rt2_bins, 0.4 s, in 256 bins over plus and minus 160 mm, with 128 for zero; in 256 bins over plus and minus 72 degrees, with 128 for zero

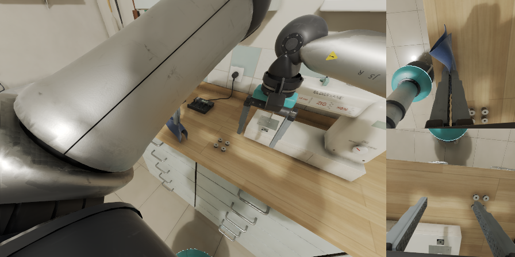R 397 57 1037, 0 0 -100, 0 100 0, 80. L 390 354 958, -1 0 -100, 100 0 -1, 2. Camera 78 48 1307, 60 43 -67, 58 -81 0

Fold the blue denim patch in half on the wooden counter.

0 128 128 128 128 128 128 0 126 129 129 128 128 118 255
